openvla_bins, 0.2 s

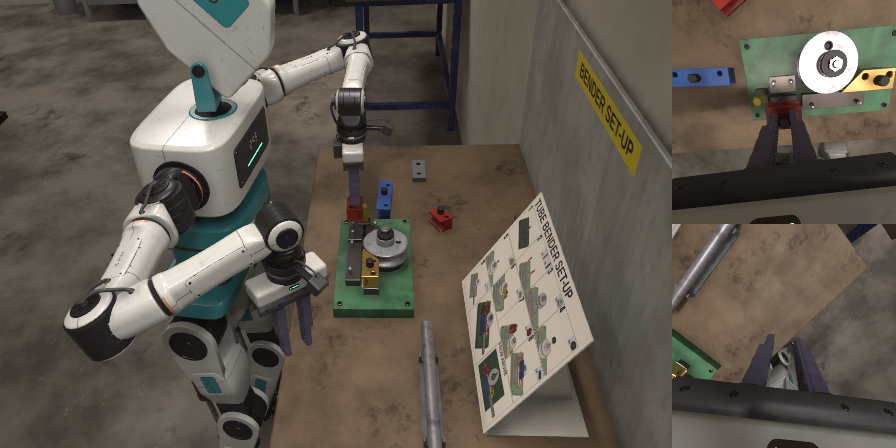R -71 209 1101, 6 79 61, -84 37 -40, 30. L 47 -66 1536, 6 80 60, 0 60 -80, 18. Base. Camera 1038, -6 -79 -60

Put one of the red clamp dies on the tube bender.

128 128 128 128 128 128 61 129 131 130 128 128 128 1 128 128 128
